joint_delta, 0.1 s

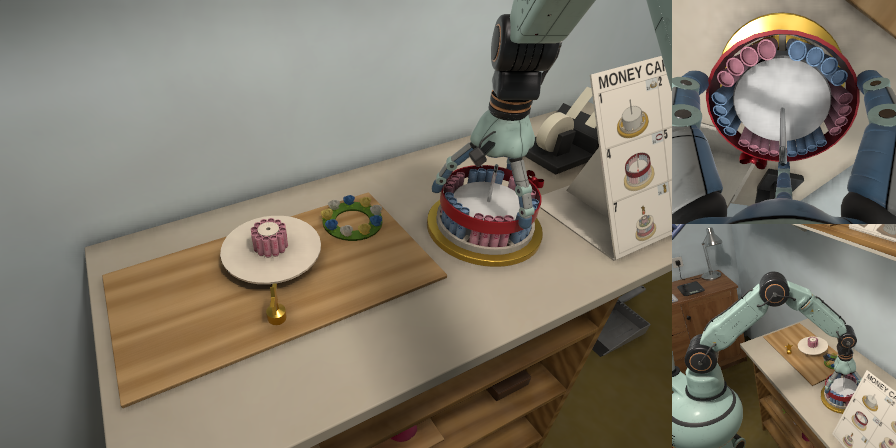R joints 42 39 91 7 42 -26, 399 -376 80, 2 -3 -100, 94 -35 3, 142, tips 0 -90 141, 78 44 142, -76 44 144. Torso joints 274. Base. Camera 70 250 552, 59 -50 -63, -66 -75 -3

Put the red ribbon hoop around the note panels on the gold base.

R500524497512483490500t500504502i496498502m504497502
